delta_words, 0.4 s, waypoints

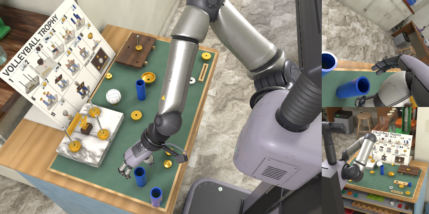R -67 743 290, 0 100 0, -90 0 -44, 57, tips 13 6 104, 20 74 105, 5 75 105, -8 33 56. Base. Camera 866, 0 83 56, 100 1 0

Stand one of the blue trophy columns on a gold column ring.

R left 1 down 26 close 5t500501500i500497500m500496500r500501500 B500500500
